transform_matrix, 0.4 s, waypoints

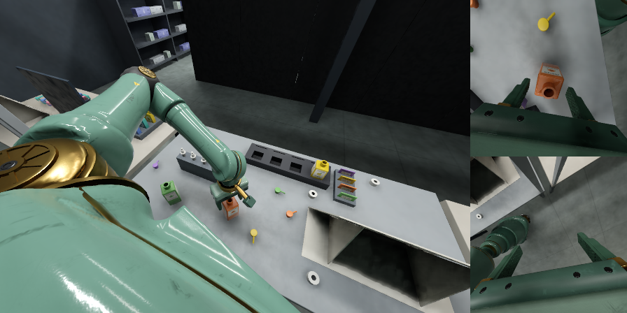R 200 -584 439, 0 0 -100, 0 -100 0, 110. L 287 221 111, 0 1 -100, -92 38 0, 72. Base. Head 39 49. Camera 106 49 635, 51 42 -75, 63 -77 0
right matrix: 1.000 0.000 -0.003 0.200 0.000 -1.000 -0.001 -0.584 -0.003 0.001 -1.000 0.439; gripper: 0.110
left matrix: -0.380 -0.925 0.002 0.287 -0.925 0.380 0.010 0.221 -0.010 0.002 -1.000 0.111; gripper: 0.072
base: 0.000 0.000 0.000
head: 0.686 0.851

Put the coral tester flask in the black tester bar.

right matrix: 1.000 0.000 -0.003 0.200 0.000 -1.000 -0.001 -0.583 -0.003 0.001 -1.000 0.439
left matrix: -0.380 -0.925 0.002 0.286 -0.925 0.380 0.010 0.222 -0.010 0.002 -1.000 0.081
base: 0.000 0.000 0.001
head: 0.685 0.850
